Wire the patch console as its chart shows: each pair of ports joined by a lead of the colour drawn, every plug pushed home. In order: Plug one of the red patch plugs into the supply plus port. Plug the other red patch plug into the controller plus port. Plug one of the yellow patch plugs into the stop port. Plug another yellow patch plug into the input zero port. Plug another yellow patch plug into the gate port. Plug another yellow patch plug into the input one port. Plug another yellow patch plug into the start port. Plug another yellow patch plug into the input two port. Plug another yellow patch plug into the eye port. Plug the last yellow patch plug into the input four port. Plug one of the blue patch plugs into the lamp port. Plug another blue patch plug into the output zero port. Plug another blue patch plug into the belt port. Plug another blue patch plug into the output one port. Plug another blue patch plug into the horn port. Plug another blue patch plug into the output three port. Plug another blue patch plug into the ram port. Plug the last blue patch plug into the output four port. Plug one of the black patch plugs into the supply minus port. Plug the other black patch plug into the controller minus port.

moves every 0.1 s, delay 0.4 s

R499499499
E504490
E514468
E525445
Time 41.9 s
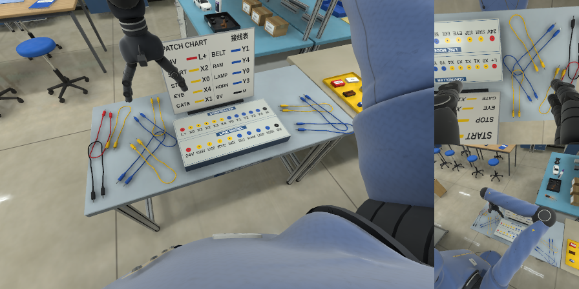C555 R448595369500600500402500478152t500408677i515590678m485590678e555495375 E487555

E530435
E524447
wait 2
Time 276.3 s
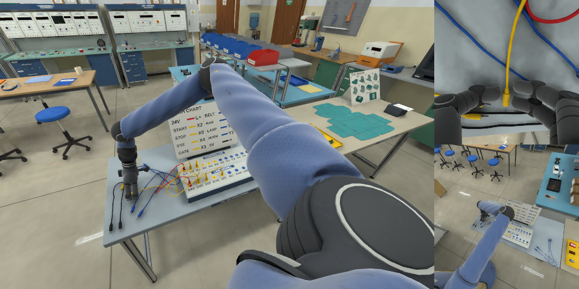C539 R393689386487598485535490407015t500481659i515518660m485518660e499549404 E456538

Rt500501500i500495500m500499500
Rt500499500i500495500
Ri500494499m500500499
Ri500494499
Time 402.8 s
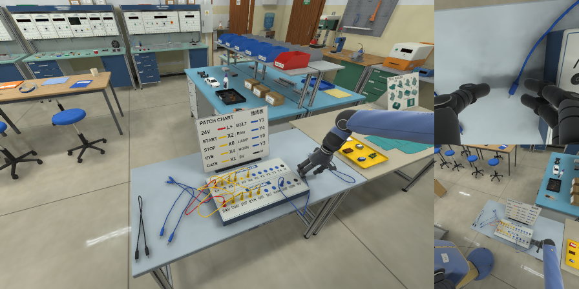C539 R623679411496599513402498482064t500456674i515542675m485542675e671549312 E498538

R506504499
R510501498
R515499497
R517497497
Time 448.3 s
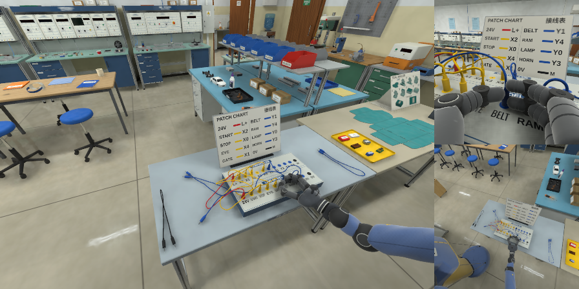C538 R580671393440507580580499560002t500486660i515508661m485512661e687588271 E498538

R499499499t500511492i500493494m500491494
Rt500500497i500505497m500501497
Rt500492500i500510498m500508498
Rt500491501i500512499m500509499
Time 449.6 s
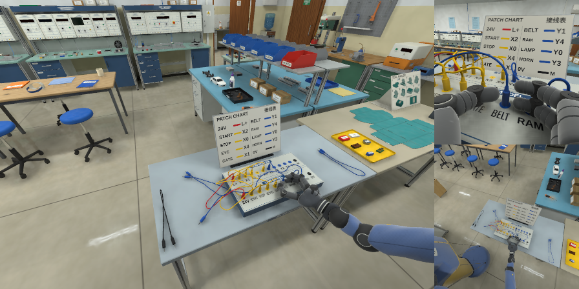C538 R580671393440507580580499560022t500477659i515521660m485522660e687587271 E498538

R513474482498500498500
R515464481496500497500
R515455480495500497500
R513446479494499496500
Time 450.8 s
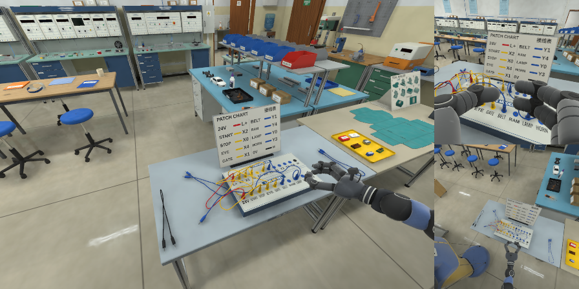C538 R594633373442525578580499560021t500478659i515521660m485522660e696552230 E498538

hold
hold
hold
hold
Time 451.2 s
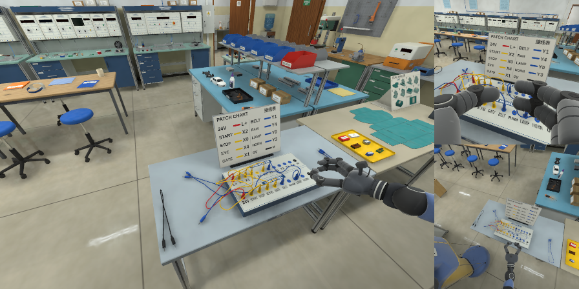C538 R596628371442528577580499560021t500478659i515521660m485522660e695550223 E498538

R498498499
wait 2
R499498499
hold
R498498499500499499500
R495498499499495499500
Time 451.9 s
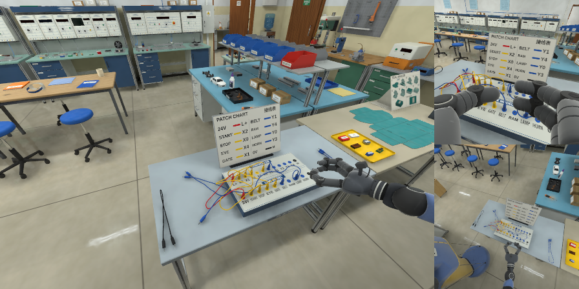C538 R596628371442528577580499560021t500478659i515521660m485522660e695550223 E498538

R490499498498489498500
R485498498497483497500
R481498498496478495500
R477498497495473494500i500499500
R474498497495470493500
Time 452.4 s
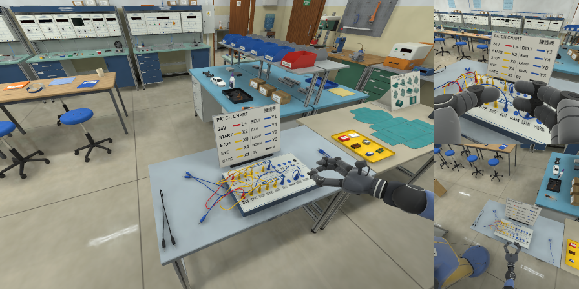C538 R594628371438530573576499565021t500478659i515522660m485522660e695550224 E498538

R473498498496469492500
R473497499497469491500
R473496499497470491500
R473497499498470491500
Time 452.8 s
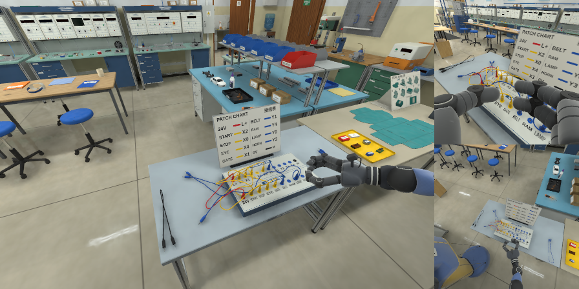C538 R585628369420538546549499587021t500478659i515521660m485522660e696553232 E498538

R473497499499470492500e480516577
R473497499500471492500e476508580
R473497498501472491500e471503579
R472497497502472491500e466497578
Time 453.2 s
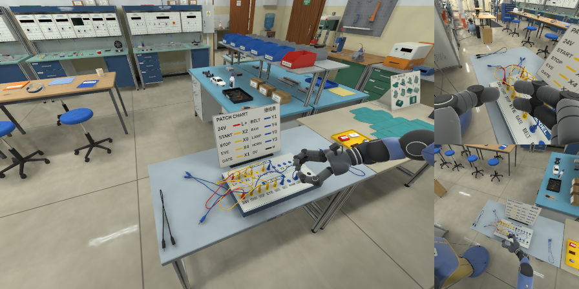C538 R574628368413549507507499600021t500478659i515521660m485522660e694562255 E498538

R471497497502471492500e460490579
R471497496503471492500
R474497496504474493500
R479498496503479495500e464473550
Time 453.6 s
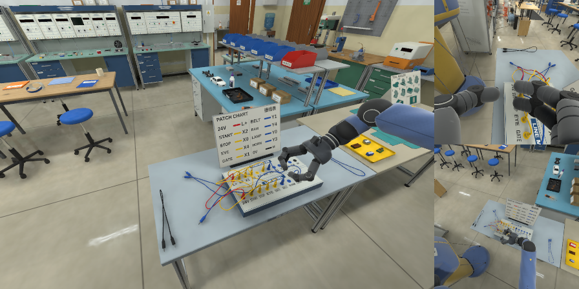C539 R563628366424558473466499594021t500478659i515521660m485522660e685567287 E498538

R482499495503481495500e467464543
R482498496504481495500e464459540
R478499497505479496500e456454541
R476498496505476496500e450449541
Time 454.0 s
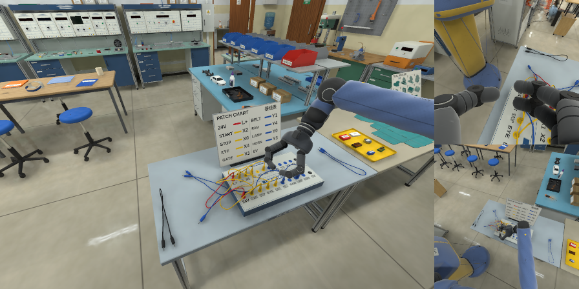C539 R554626364442566452436499576021t500478659i515521660m485522660e669560315 E498538

R473497495507473496500e441448541
R471497494508471496500e437453538
R471497493508471497500e438459532
R472498494508472498500e437456525
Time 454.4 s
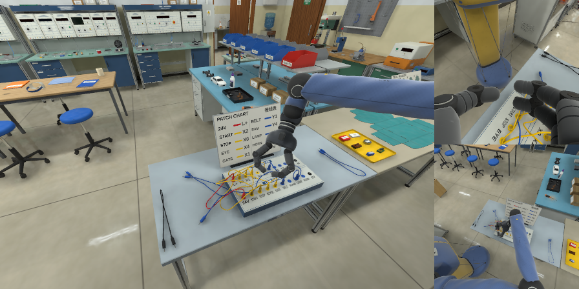C539 R545628363465572440414499550021t500478659i515521660m485522660e653545333 E498538

R473498494508472499500e434446517
R473497493508472500500e434445510
R472498493508471501500e434449505
R472500492508471502500e441459502
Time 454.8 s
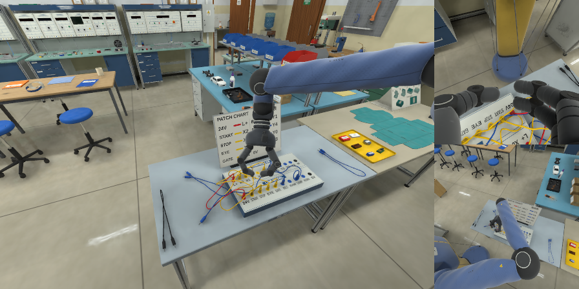C539 R536628361491579439401499515021t500478659i515521660m485522660e627524349 E498538

R473503492508471504500e453474501
R475508494507470505500
R477511494507470505500
R478513494507470506500
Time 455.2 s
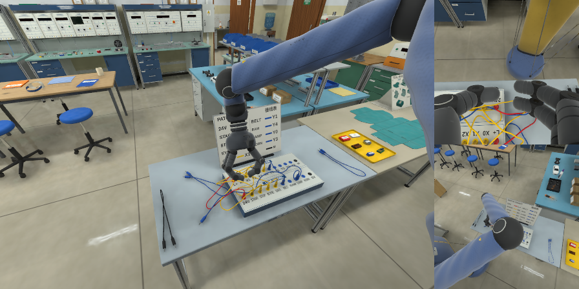C539 R524628358518586452406500466021t500478659i515521660m485522660e598501354 E498538

R479515494506471507500e477495501
R479516494504471507500e484505505
R479516494504470508500e491511507
R480517494503470508500
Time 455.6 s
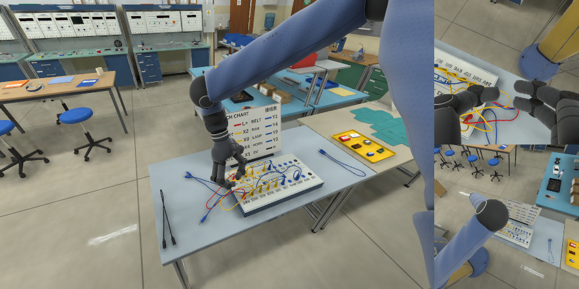C539 R515631357528591470427500431021t500478659i515521660m485522660e579492355 E498538

R481516494502470508500
R481517493501470509500
R481517493500470509500e503510504
R481518494499471509500e504512505
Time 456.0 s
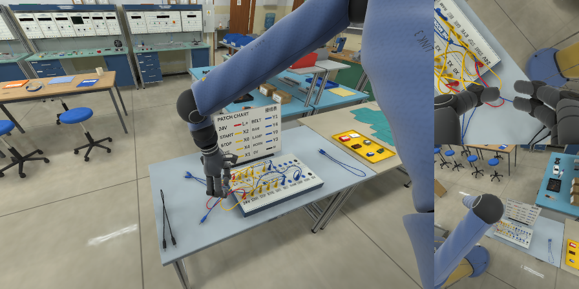C539 R505640355527596491471499404021t500478659i515521660m485522660e571493357 E498538

R480518496499471509500e506514506
R481518496498471509500e509517507
R482520495497473508500e508520508
R485526496497477506500e504524510
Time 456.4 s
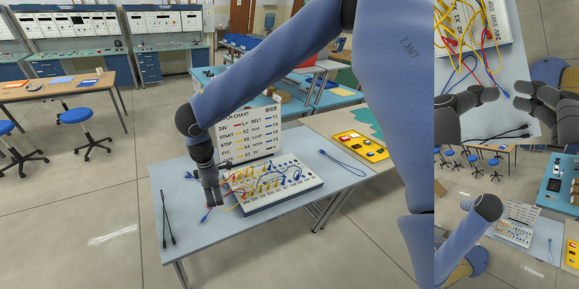C539 R498647353518598501511499401021t500478659i515521660m485522660e568496359 E498538

R489532497497483504500e501529511
R492534498498489503500e499531511
R495531499499494502500e499528510
R499523499e499521507
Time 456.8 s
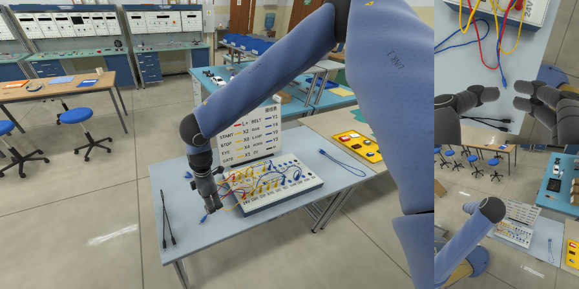C539 R488658352504600502556500417021t500478659i515521660m485522660e568503362 E498538

R499514499
hold
R500500498
hold
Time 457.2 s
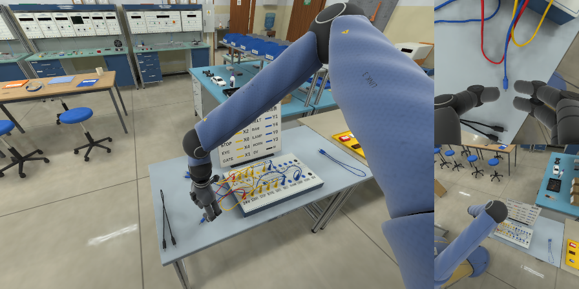C539 R486672351501600499568499427021t500478659i515521660m485522660e566514366 E498538

hold
hold
hold
hold
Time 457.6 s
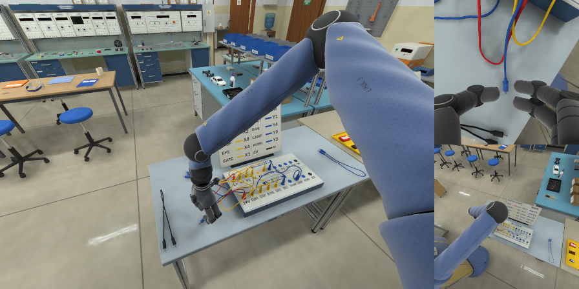C539 R486675351501600500568500427021t500478659i515521660m485522660e566518367 E498538

hold
R499503500500499500500
R499509500500498500500
R499515500500496500500e506523506
R499519500501495500500e512534508
R500519500501497500500
R499517499
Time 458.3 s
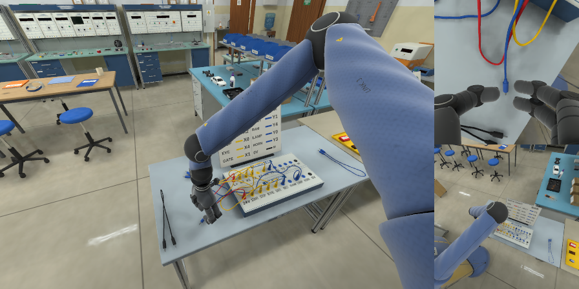C539 R486676351500600500569500427021t500478659i515521660m485522660e566518367 E498538

R498511498500499500500
R498506499
hold
hold
